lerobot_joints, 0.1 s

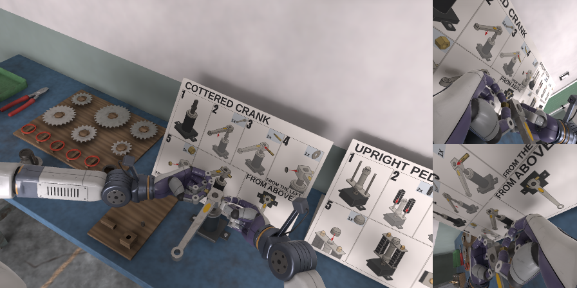R joints 42 44 -50 106 81 -36 100, 565 -34 124, -2 100 0, 77 2 -64, 0, tips 19 35 107, 20 55 108, 6 45 62, -10 43 56, -22 42 51. L joints 54 45 -77 102 76 7 75, 566 -2 126, -3 -100 -2, -100 3 -2, 2, tips 17 -35 107, 18 -58 108, 7 -45 62, -10 -42 56, -22 -42 51. Torso joints 630. Base. Camera 109 -196 775, 66 28 -70, 48 -87 10
{"right_j1.pos": 42.4, "right_j2.pos": 44.2, "right_j3.pos": -50.1, "right_j4.pos": 106.2, "right_j5.pos": 81.4, "right_j6.pos": -35.9, "right_j7.pos": 100.4, "right_grip.pos": 0, "right_thumb_x.pos": 18.6, "right_thumb_y.pos": 35.2, "right_thumb_z.pos": 106.6, "right_index_x.pos": 20.3, "right_index_y.pos": 55.0, "right_index_z.pos": 108.4, "right_middle_x.pos": 6.1, "right_middle_y.pos": 45.0, "right_middle_z.pos": 62.3, "right_ring_x.pos": -9.8, "right_ring_y.pos": 42.6, "right_ring_z.pos": 55.8, "right_little_x.pos": -21.9, "right_little_y.pos": 41.8, "right_little_z.pos": 51.2, "left_j1.pos": 53.7, "left_j2.pos": 44.7, "left_j3.pos": -77.0, "left_j4.pos": 102.5, "left_j5.pos": 76.5, "left_j6.pos": 7.5, "left_j7.pos": 74.5, "left_grip.pos": 2, "left_thumb_x.pos": 17.2, "left_thumb_y.pos": -34.6, "left_thumb_z.pos": 106.6, "left_index_x.pos": 18.4, "left_index_y.pos": -57.7, "left_index_z.pos": 107.8, "left_middle_x.pos": 6.6, "left_middle_y.pos": -44.6, "left_middle_z.pos": 62.5, "left_ring_x.pos": -10.4, "left_ring_y.pos": -42.5, "left_ring_z.pos": 56.0, "left_little_x.pos": -22.0, "left_little_y.pos": -42.1, "left_little_z.pos": 51.1, "t1.pos": 630.2, "forward.pos": 0.0, "left.pos": 0.0, "turn_left.pos": 0.0}

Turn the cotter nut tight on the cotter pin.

{"right_j1.pos": 42.5, "right_j2.pos": 44.2, "right_j3.pos": -50.1, "right_j4.pos": 106.4, "right_j5.pos": 81.4, "right_j6.pos": -36.0, "right_j7.pos": 100.6, "right_grip.pos": 0, "right_thumb_x.pos": 20.2, "right_thumb_y.pos": 40.8, "right_thumb_z.pos": 104.5, "right_index_x.pos": 20.2, "right_index_y.pos": 48.3, "right_index_z.pos": 104.5, "right_middle_x.pos": 6.1, "right_middle_y.pos": 44.7, "right_middle_z.pos": 63.1, "right_ring_x.pos": -10.0, "right_ring_y.pos": 42.1, "right_ring_z.pos": 56.3, "right_little_x.pos": -21.4, "right_little_y.pos": 41.3, "right_little_z.pos": 51.5, "left_j1.pos": 45.5, "left_j2.pos": 42.8, "left_j3.pos": -64.2, "left_j4.pos": 104.0, "left_j5.pos": 78.6, "left_j6.pos": -5.3, "left_j7.pos": 73.7, "left_grip.pos": 7, "left_thumb_x.pos": 18.2, "left_thumb_y.pos": -30.6, "left_thumb_z.pos": 107.6, "left_index_x.pos": 18.5, "left_index_y.pos": -60.9, "left_index_z.pos": 107.7, "left_middle_x.pos": 6.6, "left_middle_y.pos": -44.7, "left_middle_z.pos": 62.4, "left_ring_x.pos": -10.6, "left_ring_y.pos": -42.7, "left_ring_z.pos": 55.7, "left_little_x.pos": -21.6, "left_little_y.pos": -42.1, "left_little_z.pos": 51.2, "t1.pos": 629.9, "forward.pos": 0.0, "left.pos": 0.1, "turn_left.pos": 0.0}
